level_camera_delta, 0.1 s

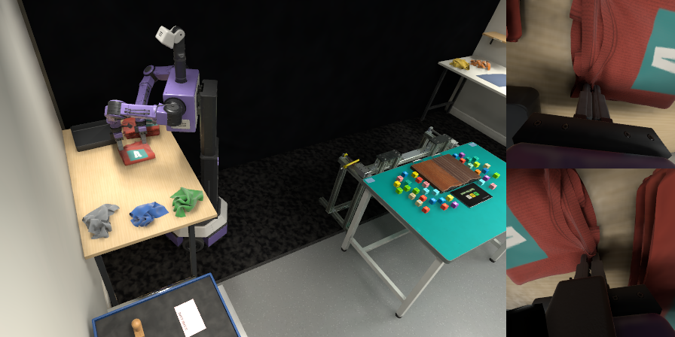R -620 1399 1836, 6 99 -15, -40 16 90, 8. L -748 1399 1748, 9 98 -16, 48 -18 -86, 5. Base. Camera 2219, 5 65 76, 100 -8 0

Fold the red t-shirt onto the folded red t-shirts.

R500503500501500500497 L500503499500500500499 B500500500
